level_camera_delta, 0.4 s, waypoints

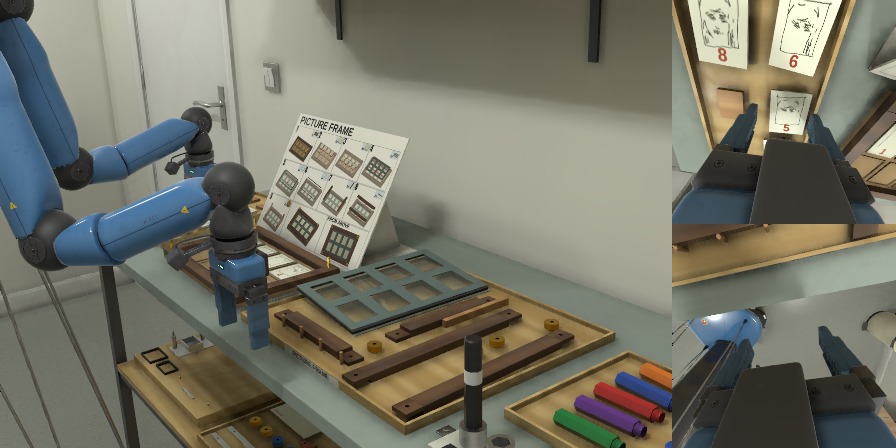R -171 529 1116, 0 100 0, 56 0 -83, 94. L -353 577 1891, 0 100 1, 63 1 -78, 72. Base. Camera 1470, -2 31 95, 100 5 0

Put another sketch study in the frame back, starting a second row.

R500500500 L503503495500493500492 B500500500
